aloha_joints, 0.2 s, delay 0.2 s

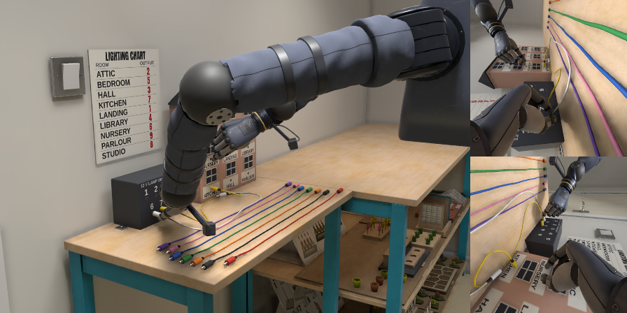R joints 92 27 -122 90 2 -14 34, 650 -22 907, 78 3 -63, -4 100 0, 2, tips 15 34 125, 16 60 125, 6 43 74, -10 40 66, -22 39 60. L joints 75 50 -120 84 -105 -20 133, 627 222 813, 77 -5 -63, -11 97 -21, 0, tips 16 -38 124, 17 -54 126, 6 -45 64, -10 -42 57, -21 -41 52. Torso joints 702. Base. Camera -183 1057 1199, 57 -79 -21, -81 -58 -1
[1.310, 0.872, -2.094, 1.465, -1.837, -0.343, 2.314, 0.00, 0.016, -0.038, 0.124, 0.017, -0.054, 0.126, 0.006, -0.045, 0.064, -0.010, -0.042, 0.057, -0.021, -0.041, 0.052, 1.600, 0.467, -2.127, 1.576, 0.027, -0.249, 0.598, 0.03, 0.015, 0.034, 0.125, 0.016, 0.060, 0.125, 0.006, 0.043, 0.074, -0.010, 0.040, 0.066, -0.022, 0.039, 0.060, 0.702, 0.000, 0.000, 0.000]

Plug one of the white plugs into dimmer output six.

[1.326, 0.859, -2.110, 1.443, -1.858, -0.350, 2.353, 0.00, 0.016, -0.049, 0.120, 0.018, -0.043, 0.121, 0.006, -0.045, 0.064, -0.010, -0.042, 0.056, -0.021, -0.041, 0.051, 1.598, 0.465, -2.127, 1.570, 0.027, -0.245, 0.598, 0.02, 0.015, 0.034, 0.124, 0.015, 0.060, 0.125, 0.006, 0.043, 0.074, -0.010, 0.040, 0.066, -0.021, 0.039, 0.060, 0.702, 0.000, 0.000, 0.000]
